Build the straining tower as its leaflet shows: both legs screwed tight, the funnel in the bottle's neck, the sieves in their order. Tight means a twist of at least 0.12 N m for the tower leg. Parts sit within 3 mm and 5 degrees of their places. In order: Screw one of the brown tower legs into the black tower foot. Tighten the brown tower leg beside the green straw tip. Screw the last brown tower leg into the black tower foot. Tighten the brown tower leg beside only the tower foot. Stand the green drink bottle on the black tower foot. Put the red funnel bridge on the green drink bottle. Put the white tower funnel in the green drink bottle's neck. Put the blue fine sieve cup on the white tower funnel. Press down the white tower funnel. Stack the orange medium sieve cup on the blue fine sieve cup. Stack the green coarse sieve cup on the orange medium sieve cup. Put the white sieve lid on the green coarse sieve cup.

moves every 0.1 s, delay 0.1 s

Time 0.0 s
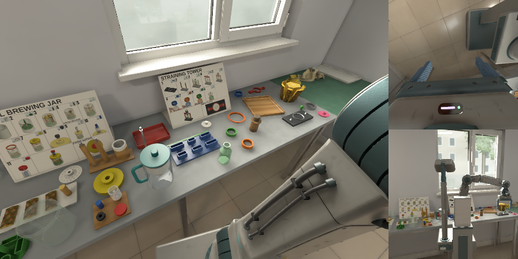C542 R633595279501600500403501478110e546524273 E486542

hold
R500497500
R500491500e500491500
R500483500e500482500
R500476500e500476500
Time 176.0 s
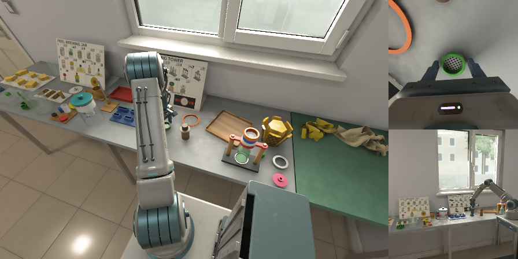C548 R459683415500600500444500417072e467560354 E428549

hold
R500499500500500500490
R500499500500500500490
R500492500500500500490
R500480500
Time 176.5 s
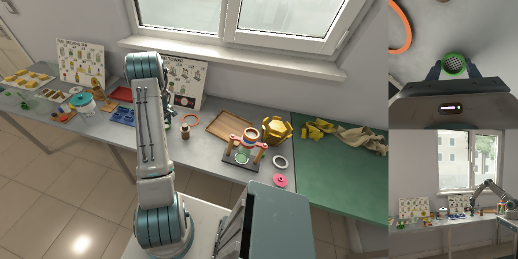C548 R459682415500600500444500417059e467559354 E428549

R501472500
R501473500
R500482501
R500491501
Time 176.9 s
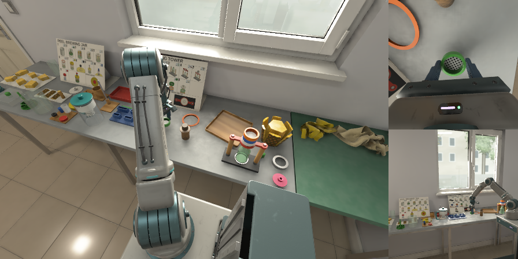C548 R460672415500600500444500417059e468554350 E428549

hold
hold
hold
hold
R508487494500503500500
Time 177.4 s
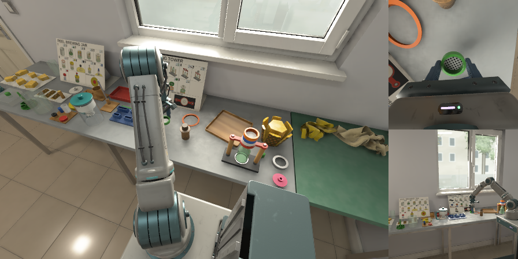C548 R460671415500600500444500417059e468554349 E428549

R517473489500506500500
R530459483500510500500
R538454478500512500500
R548456473500514500500
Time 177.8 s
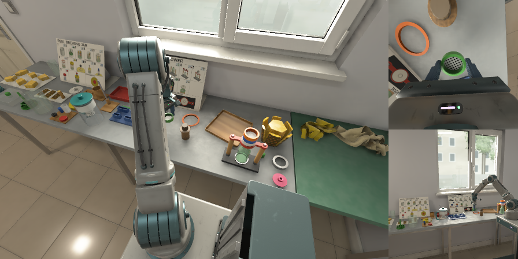C549 R470657409500600501434501425059e473543339 E428549

R554462469500516500500
R558470467499518500500
R558474467499519500500
R559477467499519499500
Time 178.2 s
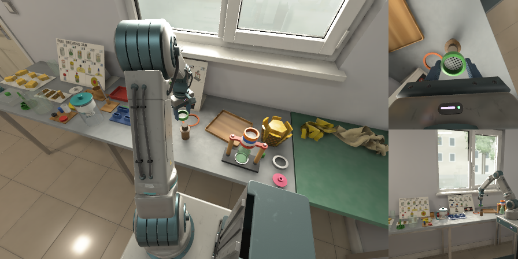C548 R493644396500600501418500443059e480533325 E428549

R559478467500519499500
R558478467500519500500
R559477466500519500500
R560476466499518500500
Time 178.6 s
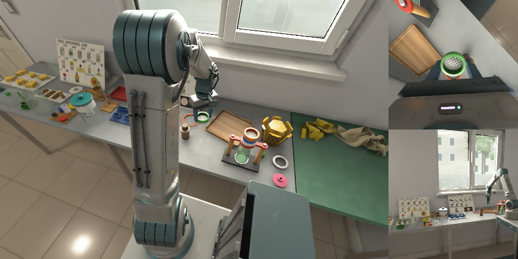C548 R516635382500600501406501467059e486527314 E428549

R561477467499518500500
R560478467499519500500
R559479467500519499500
R557483468500518499500
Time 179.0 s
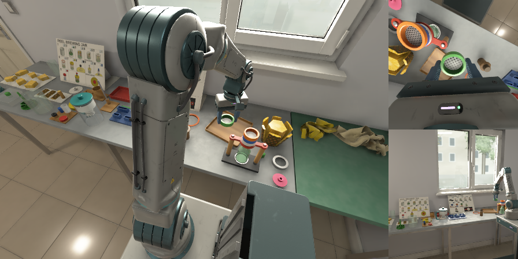C548 R541625368500600500400500493059e491526307 E428549

R553488471500516499500
R540493479499512500500
R525496487500508500500
R512499494
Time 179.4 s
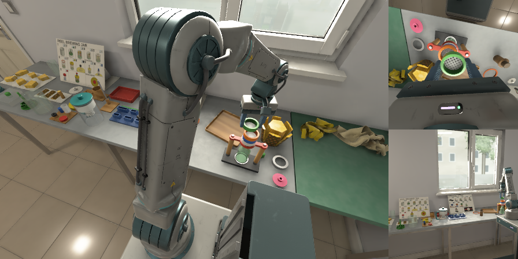C548 R556622359500600500400500510059e494526307 E428549

R505500497500502499500
R502500499
R500499500
hold
hold
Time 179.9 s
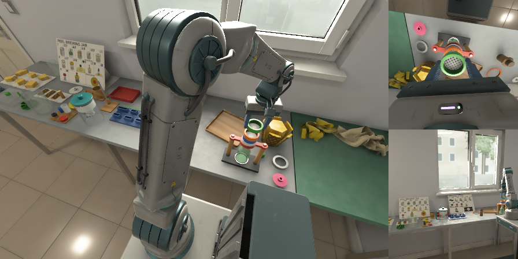C548 R559622358501600500401501513059e495526308 E428549

hold
R500512501
R500522502
R500524502
R500517501500500501500
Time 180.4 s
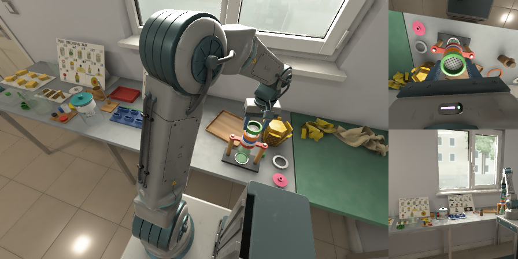C548 R559627358501600500401501513059e497528311 E428549

R500509499
hold
hold
hold
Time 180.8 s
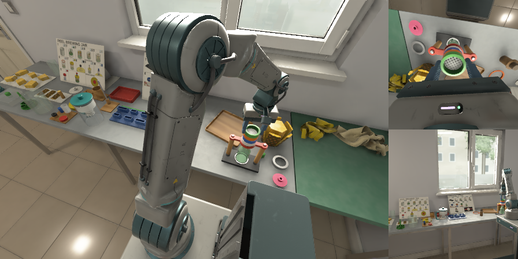C548 R559630359501600500401501512059e498528312 E428549

hold
R499501500500500500519
hold
R500500500
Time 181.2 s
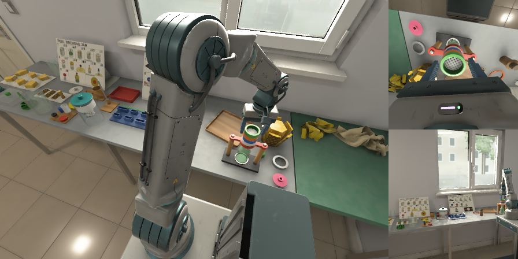C548 R559631358501600500401501512078e497528312 E428549

hold
R500491500
R499476500
R495466504499497500500
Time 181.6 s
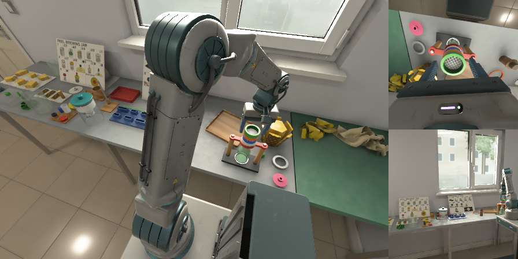C549 R559627358500600500401500513078e496527310 E428549

R489468510499491500500
R477484521498483500500
R464503531497475500500
R454517539496468500500
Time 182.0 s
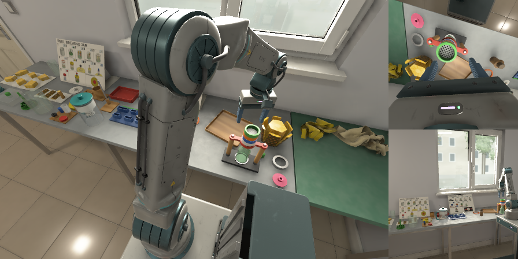C548 R550619366501600498400501491078e493526309 E428549

R449523543496465499500
R448523544496464498500e493508522
R448522543497464498500e492510523
R450522543497464498500e490512526
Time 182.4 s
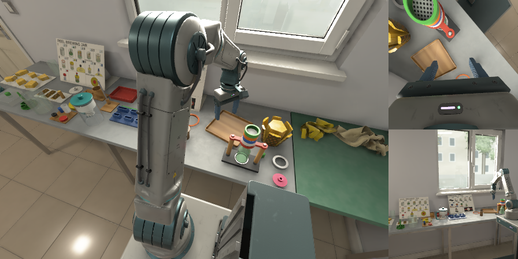C548 R530628384505600493417501444078e490530318 E428549

R449523544498464497500e487514529
R449524545498464497500
R451524545498464497500
R452524545499463496500
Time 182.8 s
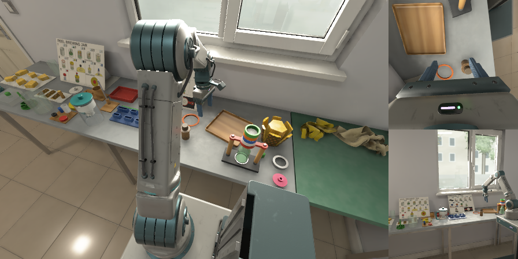C548 R510638402513599494456500410078e485537331 E428549

R452524546500463496500
R451523546500464496500
R451522546500464496500
R449522546501464496500
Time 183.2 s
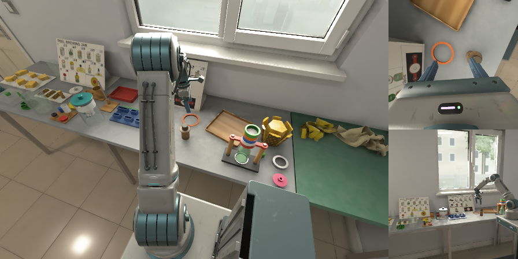C549 R490648421520598501506500400078e478547343 E428549

R449522547502464496500
R449523547502464497500
R449523547503464497500
R451522544503466497500
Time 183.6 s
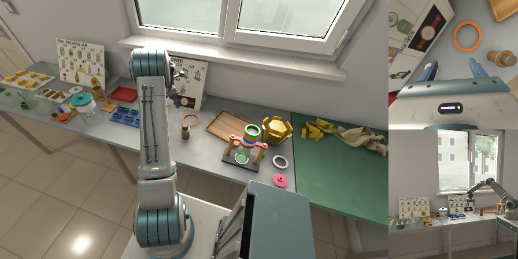C549 R469657441521597514554500416078e470560355 E428549

R456521540503469497500
R465518532503475498500
R477513522503484499500
R487506512502491500500
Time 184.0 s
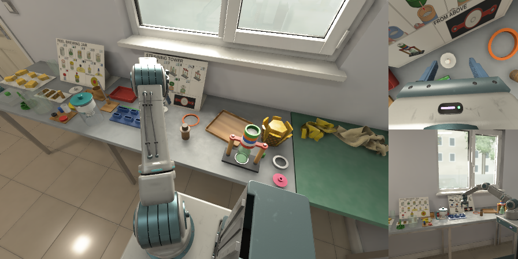C549 R454664454517596523580500440078e465573362 E428549

R495503506501496500500
R499501503
hold
hold
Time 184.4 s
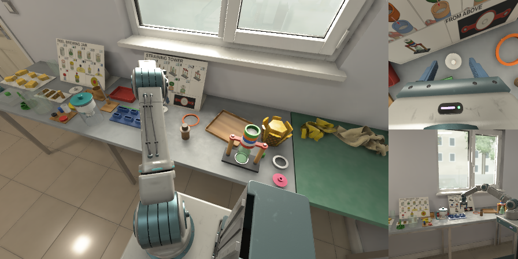C548 R452665456516595525582501443078e465575363 E428549

hold
hold
R500500500
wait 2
R498512498500499500462
R497524497
R496534496
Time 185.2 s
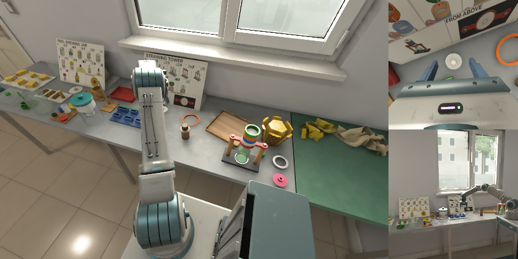C548 R452668456516596525583501444054e464577364 E428549

R497533497
R498527498
R499519500
R500509501
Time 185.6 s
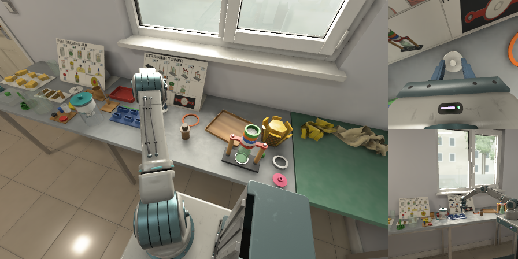C548 R451680455516595525583501444040e463582365 E428549

hold
R500500499
hold
hold
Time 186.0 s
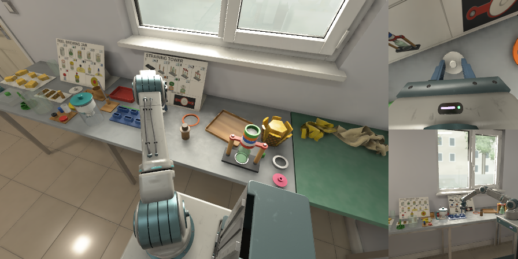C548 R451682455516595525583501444040e463582366 E428549

hold
R500500500500500500460
hold
hold
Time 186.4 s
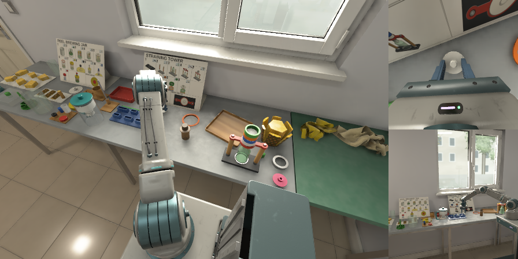C548 R451682455516595525583501444017e463582366 E428549

hold
R500493500
R499481501
R499472500
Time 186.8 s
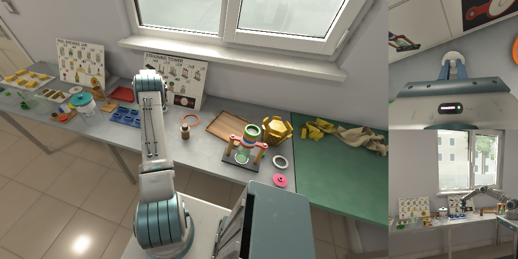C549 R451679455516595525583501444017e463581365 E428549

R500472499
R500481499
hold
hold
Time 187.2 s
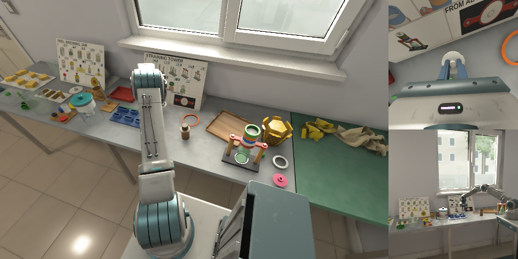C548 R450671455516595525583501444017e464576363 E428549

hold
hold
hold
R508488494500505500500
R517476487500510500500
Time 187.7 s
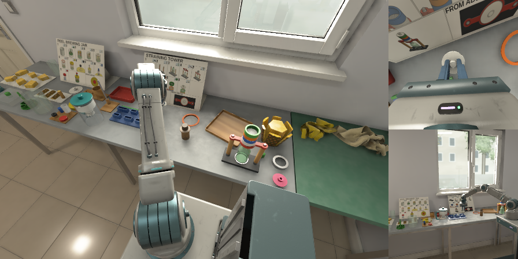C549 R451670454517596524581501442017e464575362 E428549

R530466476500518500500
R542466467500525500500
R552470459500530500500
R557473454499532500500
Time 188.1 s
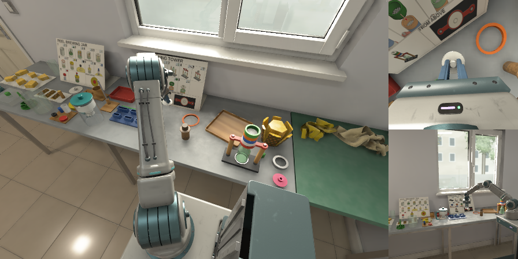C548 R467657442523595519559502420017e468559353 E428549

R556476453499533500500
R555475454499534500500
R553475454499534500500
R552475454499533500500
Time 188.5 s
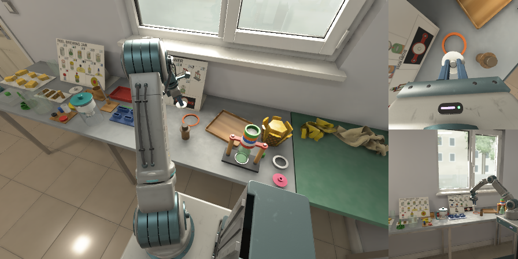C548 R489647423529596506517502401017e473546342 E428549

R551475454499533500500
R552475453499533500500
R551475453499533500500
R551476453499533500500
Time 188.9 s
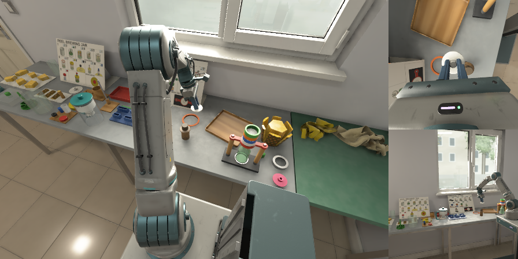C548 R507638406529596495477501403017e477539334 E428549

R551476454499533500500
R552475455499533500500
R551475456500533500500
R550477456500533500500
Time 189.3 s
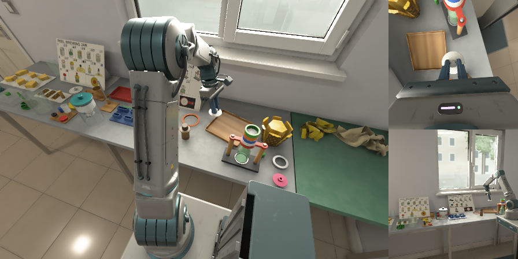C548 R531627385522596481431501427017e485532323 E428549

R550479455499533500500
R549480457499533500500
R545485460499531500500
R539490464500527500500
